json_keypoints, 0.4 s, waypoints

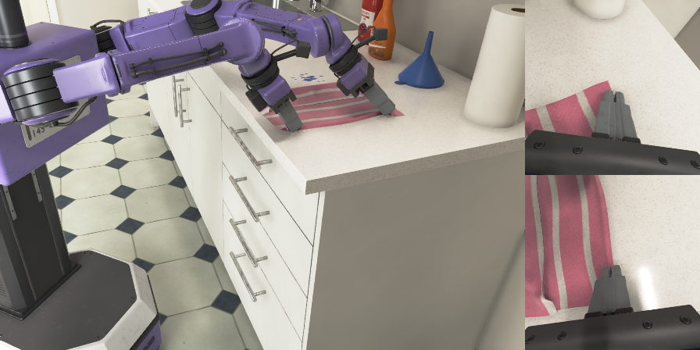R 643 114 929, 38 38 -84, 71 -71 0, 2. L 800 276 930, 72 14 -68, 19 -98 0, 2. Camera 920 -716 1360, -32 78 -54, 92 40 3
{"right": {"points": [597.3, 67.7, 1029.9, 635.0, 121.5, 928.9, 650.5, 106.1, 928.8]}, "left": {"points": [713.3, 259.9, 1011.1, 801.9, 265.6, 929.6, 797.7, 287.3, 929.5]}}

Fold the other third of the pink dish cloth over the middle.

{"right": {"points": [587.3, 80.7, 1065.7, 624.0, 133.7, 963.8, 640.4, 117.3, 963.8]}, "left": {"points": [703.1, 270.9, 1046.2, 791.5, 276.8, 964.5, 787.0, 299.7, 964.6]}}
